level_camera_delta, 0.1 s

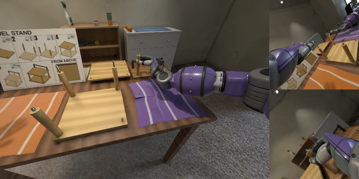R 25 232 555, -87 0 50, 50 -5 86, 16, tips 15 30 125, 21 61 125, 4 61 125, -12 60 122. L -438 146 153, 18 93 33, -43 38 -82, 29, tips 56 -104 74, 27 -143 97, 5 -153 102, -17 -145 98. Base. Head -12 40. Camera 349, 0 64 77, 100 0 0

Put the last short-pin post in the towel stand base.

R500497500500500500485t501520494i500489496m500496499r500495498 L500500500500500500501t500500500i500499499m500500500r500500500
